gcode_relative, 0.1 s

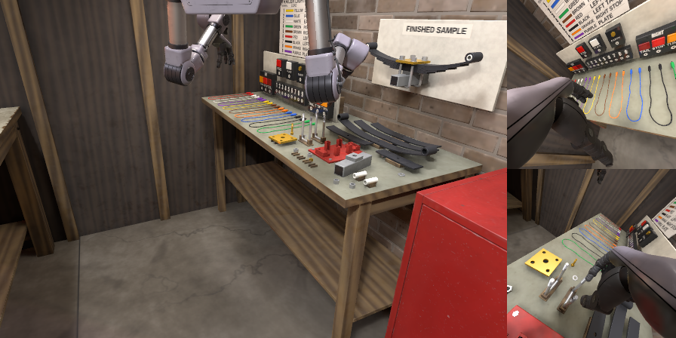R 363 -207 1033, -6 5 -100, 57 82 0, 15, tips 15 25 125, 22 67 126, 5 44 74, -11 40 66, -27 37 59. L 439 298 1143, 0 0 -100, -100 0 0, 96, tips 15 12 123, 26 -105 124, 5 -106 125, -16 -106 122, -40 -102 103. Base. Camera -974 -543 1353, 82 40 -41, 44 -90 -1

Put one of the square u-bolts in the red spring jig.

T1 G91 G1 X0.2 Y1.6 Z-1.1 A1.9 B2.9 C-0.7 S17.3
T1 M100 (thumb) 1.0 3.6 1.0
T1 M100 (index) 0.1 -3.5 -0.4
